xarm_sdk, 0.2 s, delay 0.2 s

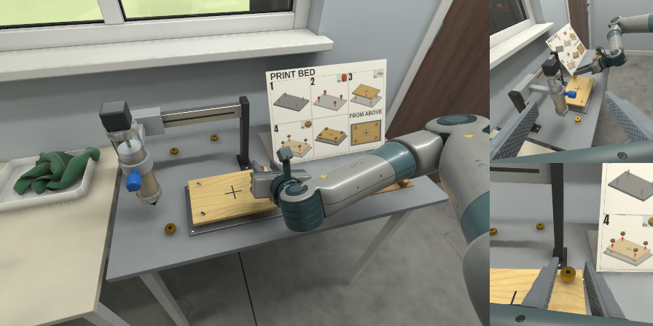R 590 -187 97, 89 -3 -45, -8 -99 -9, 42. L 402 311 391, 37 -82 -44, -91 -41 0, 110. Base. Head -14 44. Camera 133 -19 573, 70 -17 -70, -24 -97 0
right.set_servo_cartesian([589.6, -187.0, 97.0, -168.9, -62.6, -14.3])
right.set_gripper_position(278)
left.set_servo_cartesian([401.8, 311.0, 391.0, 179.7, -63.9, -65.5])
left.set_gripper_position(730)
base.move(0.0, 0.0, 0.0)
head.move(-13.9, 43.9)

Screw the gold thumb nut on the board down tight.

right.set_servo_cartesian([601.8, -194.3, 122.0, -162.6, -43.6, -19.5])
left.set_servo_cartesian([402.2, 311.1, 390.8, 179.7, -63.9, -65.4])
base.move(0.0, -0.1, 0.0)
